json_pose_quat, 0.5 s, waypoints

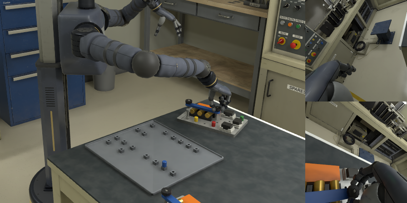R 616 -204 73, 1 0 -100, 92 39 1, 21, tips 14 28 124, 24 65 125, 6 63 125, -10 40 63, -21 39 56. L 423 293 256, 0 0 -100, -100 0 0, 96, tips 15 12 123, 21 -106 124, 4 -106 125, -12 -107 122, -28 -104 102. Base. Camera 278 -1793 802, 4 91 -41, 100 -2 3
{"right": {"position": [0.616, -0.204, 0.073], "rotation": [0.005, 0.551, 0.835, 0.006], "gripper": 0.021, "thumb": [0.014, 0.028, 0.124], "index": [0.024, 0.065, 0.125], "middle": [0.006, 0.063, 0.125], "ring": [-0.010, 0.040, 0.063], "little": [-0.021, 0.039, 0.056]}, "left": {"position": [0.423, 0.293, 0.256], "rotation": [0.000, 0.707, -0.707, 0.000], "gripper": 0.096, "thumb": [0.015, 0.012, 0.123], "index": [0.021, -0.106, 0.124], "middle": [0.004, -0.106, 0.125], "ring": [-0.012, -0.107, 0.122], "little": [-0.028, -0.104, 0.102]}, "base": [0.000, 0.000, 0.000]}

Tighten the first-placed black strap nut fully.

{"right": {"position": [0.616, -0.203, 0.074], "rotation": [0.002, 0.848, 0.530, 0.008], "gripper": 0.005, "thumb": [0.021, 0.057, 0.113], "index": [0.022, 0.049, 0.120], "middle": [0.005, 0.048, 0.119], "ring": [-0.010, 0.041, 0.057], "little": [-0.021, 0.041, 0.052]}, "base": [0.000, 0.000, 0.001]}
